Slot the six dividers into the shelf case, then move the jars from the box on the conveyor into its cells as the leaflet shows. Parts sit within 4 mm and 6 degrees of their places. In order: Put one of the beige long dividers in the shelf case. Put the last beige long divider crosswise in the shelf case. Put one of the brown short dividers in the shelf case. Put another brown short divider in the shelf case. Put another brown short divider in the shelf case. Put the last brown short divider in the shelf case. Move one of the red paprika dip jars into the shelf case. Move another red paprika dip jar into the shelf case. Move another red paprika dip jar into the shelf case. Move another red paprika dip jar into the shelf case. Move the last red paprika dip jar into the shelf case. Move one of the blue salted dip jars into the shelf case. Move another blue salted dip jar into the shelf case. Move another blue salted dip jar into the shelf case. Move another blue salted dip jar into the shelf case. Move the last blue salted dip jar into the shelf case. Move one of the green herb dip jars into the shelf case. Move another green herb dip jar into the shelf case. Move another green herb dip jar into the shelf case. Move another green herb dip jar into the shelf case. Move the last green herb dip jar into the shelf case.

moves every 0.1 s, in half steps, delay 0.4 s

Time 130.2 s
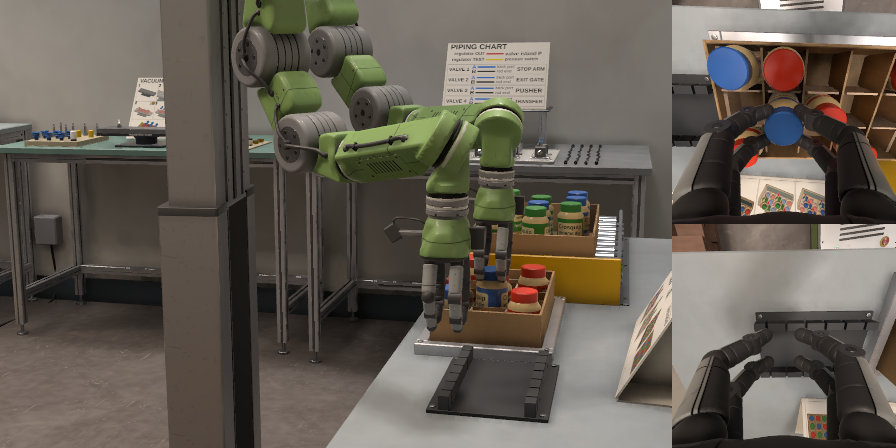C511 R539604606500600499526500597024t519480646i518520646m482520646r482480647e489546665 L567606681498600502527499596021t519518646i518481646m482480645r482519646e521540742

Li502533484m502531485r502467484
L498498502t499483493i501525489m501524490r501474489
L500500502t500494498i501509497m500509497r500491497
Lt500501500i500499500m500499500r500501500
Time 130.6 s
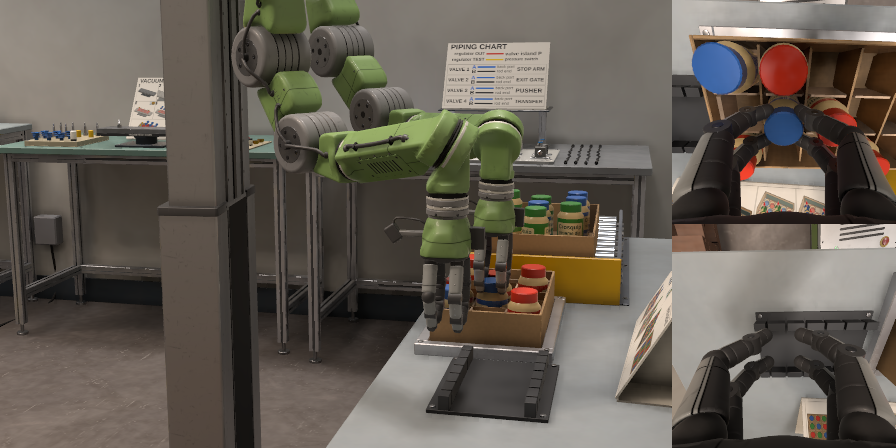C511 R539604606500600499526500597024t519480646i518520646m482520646r482480647e489546665 L566610681498600501527499596021t519518646i518481646m482480645r482519646e521541742

L498502504t500501500i500499500m500499500
Lt499502500i500499500m500499500r500501500
Lt499502500i500499500m500499500r500502500
L500498502t499506500i500495500m500495500r500505500
L500478504t499510500i500491500m500491500r500509500
L502454510t500510500i500491500m500490500r500511500
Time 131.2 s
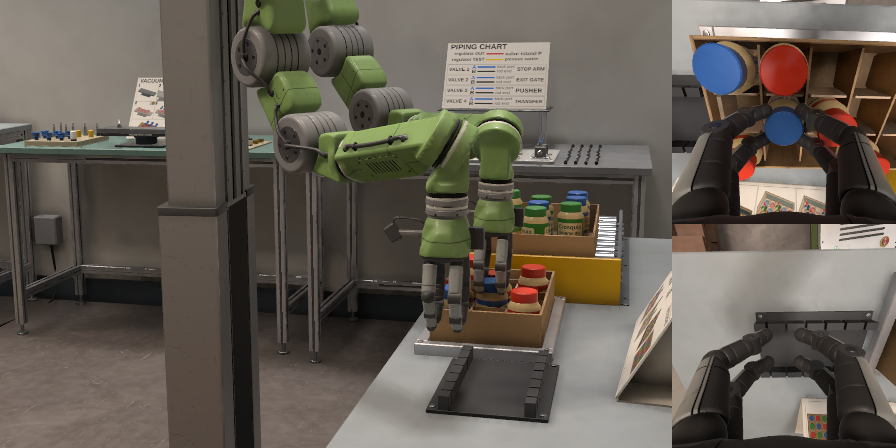C511 R539604606500600499526500597024t519480646i518520646m482520646r482480647e489546665 L566610681498600501527500596025t520520646i518479646m482478646r482521646e521541742

L510444536t500505500i500495500m500496500r500506500
L519446564t500500501i500499500m500500501r500501500
L529462588500500500500t500499500
L537476602t500499500e491500550
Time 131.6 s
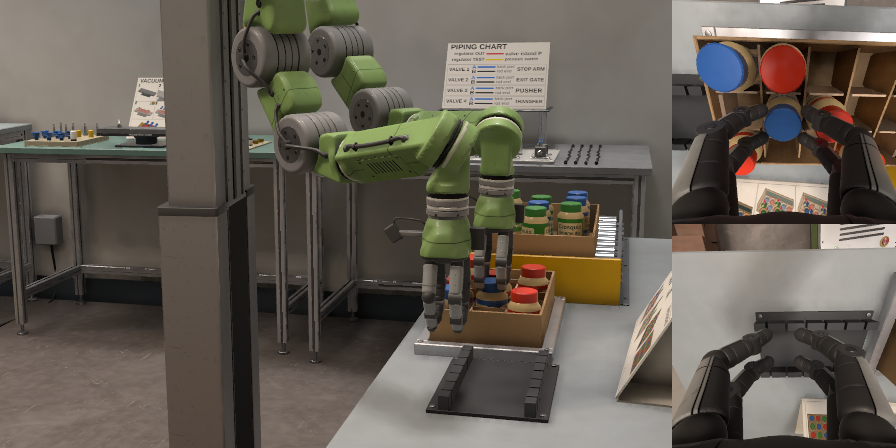C511 R539604606500600500526500597024t519480646i518520646m482520646r482480647e489546665 L567607681498600501527500596040t518528646i518472646m482472646r482527646e521541742

L539484609e491498548
L537486608502500500500e491498544
L537486606
L539484609
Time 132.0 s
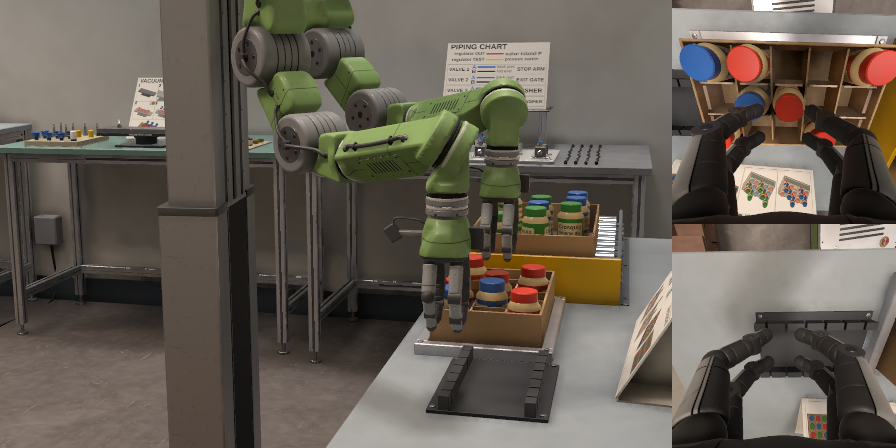C511 R539604606500600500526500597024t519480646i518520646m482520646r482480647e489546665 L572597696498600500527501596045t519530647i518470646m482470647r482530646e520542750

L539486609502500498500
L537486608
L537486608
L539484609
